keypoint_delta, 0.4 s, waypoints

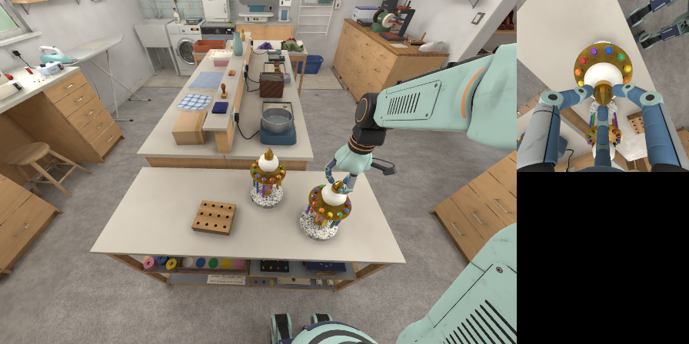R 260 456 356, 0 100 0, -91 0 -42, 33, tips 0 -24 146, 21 12 147, -21 12 147. Base. Camera 742, 0 75 66, 100 0 0

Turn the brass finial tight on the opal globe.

R500500500494500498506500502t500504500i495498500m505497500
